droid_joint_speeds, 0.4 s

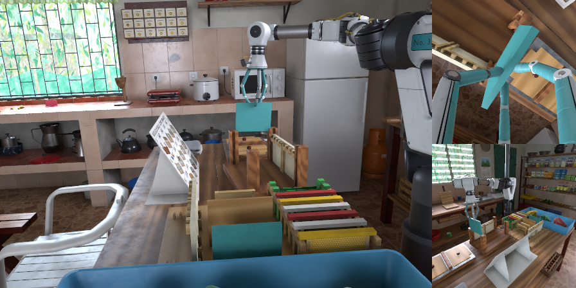R joints 72 122 -74 80 -80 88 -127, 169 -762 297, 6 -2 -100, -6 -100 2, 20, tips 0 -7 200, 18 12 200, -18 12 200. Torso joints 421. Base. Camera 634 544 496, -21 -94 -26, -97 22 -4

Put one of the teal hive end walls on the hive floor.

[-0.03, -0.05, -0.01, -0.03, -0.02, -0.01, 0.02, 0.89, 0.000, 0.000, 0.000, 0.000, 0.000, 0.000, 0.000, 0.000, 0.000, 0.000, 0.000, 0.000, 0.000]
